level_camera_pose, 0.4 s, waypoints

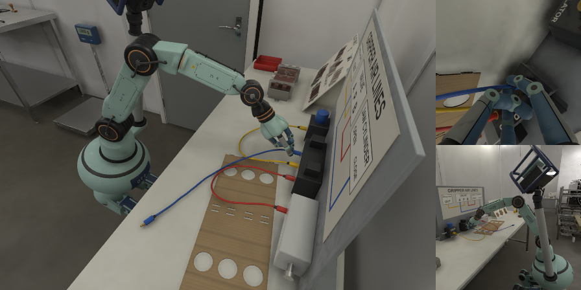R 255 557 585, 58 77 -26, 71 -64 -30, 15, tips 0 28 102, 9 0 148, -9 3 147. Base. Camera 618, 1 67 74, 100 -1 0
R564639396558577474571436470015t500500500i500500500m500500500 B500500500

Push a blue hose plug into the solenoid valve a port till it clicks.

R564639396558577474571436470028t500500498i509505499m490504499
